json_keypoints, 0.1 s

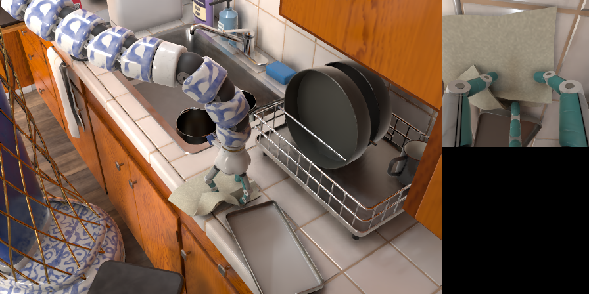R 807 -214 18, 0 0 -100, 94 34 0, 71, tips 0 -43 147, 38 22 146, -38 22 147. Camera 949 -1081 964, -14 73 -67, 98 19 0
{"arm": {"points": [807.3, -214.0, 138.4, 764.1, -229.3, 18.5, 849.5, -198.4, 18.2], "thumb": [0.0, -42.6, 146.7], "index": [37.7, 21.9, 146.3], "middle": [-38.1, 22.0, 146.6]}}

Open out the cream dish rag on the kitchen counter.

{"arm": {"points": [803.5, -203.9, 136.8, 748.6, -221.2, 17.0, 857.2, -186.1, 16.6], "thumb": [0.0, -55.6, 145.8], "index": [50.5, 29.6, 145.8], "middle": [-50.3, 28.6, 145.6]}}
